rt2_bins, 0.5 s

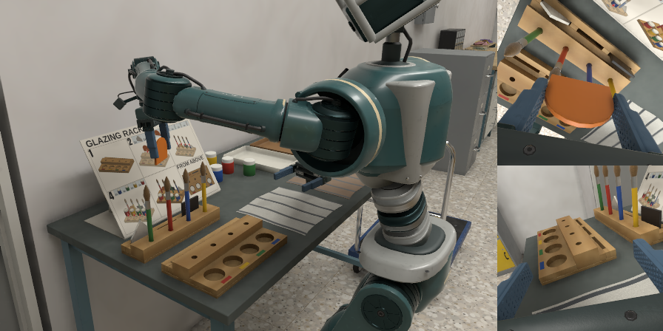R 329 -112 118, 25 96 -9, 97 -25 0, 110. L 553 189 258, -11 -3 -99, 40 -92 -2, 69. Base. Camera -287 925 614, 56 -75 -35, -80 -60 -1

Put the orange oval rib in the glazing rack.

0 128 128 128 128 128 128 0 115 137 131 131 122 200 116 128 128 128
